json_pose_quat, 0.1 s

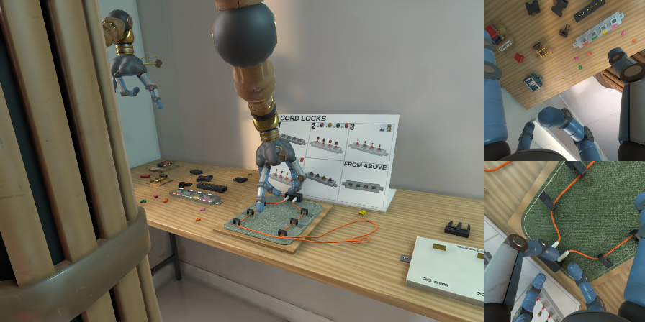R 557 -209 46, 0 -20 -98, 26 95 -19, 29, tips 0 -26 163, 140 0 161, 0 23 171, -71 0 179. L 578 341 344, 0 0 -100, 0 -100 0, 195, tips 0 110 179, 144 0 159, 0 -110 179, 26 0 114. Base. Camera -325 -431 419, 89 36 -27, 36 -93 -8
{"right": {"position": [0.557, -0.209, 0.046], "rotation": [0.013, 0.129, 0.987, -0.097], "gripper": 0.029, "thumb": [0.000, -0.026, 0.163], "index": [0.140, 0.000, 0.161], "middle": [0.000, 0.023, 0.171], "ring": [-0.071, 0.000, 0.179]}, "left": {"position": [0.578, 0.341, 0.344], "rotation": [0.001, 1.000, 0.000, -0.001], "gripper": 0.195, "thumb": [0.000, 0.110, 0.179], "index": [0.144, 0.000, 0.159], "middle": [0.000, -0.110, 0.179], "ring": [0.026, 0.000, 0.114]}, "base": [0.000, 0.000, 0.000]}

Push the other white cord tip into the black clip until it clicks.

{"right": {"position": [0.555, -0.208, 0.053], "rotation": [0.013, 0.129, 0.987, -0.093], "gripper": 0.033, "thumb": [0.000, -0.028, 0.163], "index": [0.140, 0.000, 0.160], "middle": [0.000, 0.026, 0.173]}, "left": {"position": [0.577, 0.341, 0.344], "index": [0.146, 0.000, 0.158]}}
